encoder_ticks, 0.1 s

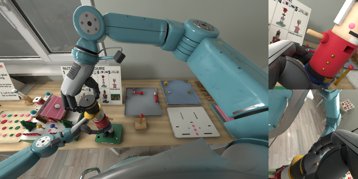R joints 102 10 -83 93 124 -70 -44, 320 81 365, 0 -1 -100, -58 82 -1, 45, tips 15 16 124, 24 75 125, 6 78 125. L joints 18 60 -56 116 135 -15 -16, 324 86 155, -26 -90 -34, -96 28 1, 48, tips 15 -14 124, 24 -76 126, 6 -76 126. Torso joints 418. Base. Head -16 48. Camera 111 -21 623, 64 -18 -74, -28 -96 0
3212,2165,1099,3112,3462,1251,1550,45,15,16,124,24,75,125,6,78,125,2255,2727,1406,3367,3581,1877,1866,48,15,-14,124,24,-76,126,6,-76,126,418,0,0,2048,1866,2595

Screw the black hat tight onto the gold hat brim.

3242,2199,1063,3176,3420,1344,1696,30,19,39,119,22,65,123,5,65,122,2248,2725,1412,3364,3584,1877,1860,33,17,-38,120,23,-65,124,6,-65,123,419,0,0,2048,1867,2595
